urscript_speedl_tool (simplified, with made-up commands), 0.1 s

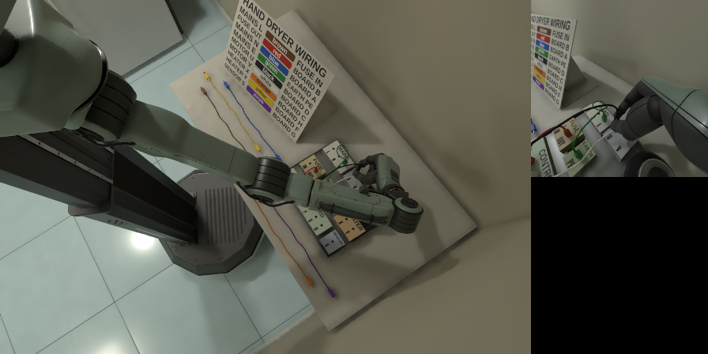R 206 1056 320, -47 85 25, 48 1 88, 0, tips 21 44 148, 23 68 150, 8 54 76, -14 52 68. Base. Camera 2045, -8 96 28, 100 8 0

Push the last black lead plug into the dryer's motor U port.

speedl(in_tool([-0.047, 0.004, 0.066, 0.00, 0.00, 0.00]), a=5)
rq_move(255)
set_thumb([0.000, 0.000, 0.000])
set_index([0.000, 0.000, 0.000])
set_middle([0.000, 0.000, 0.000])
set_ring([0.000, 0.000, 0.000])
set_base([0.000, 0.000, 0.00])
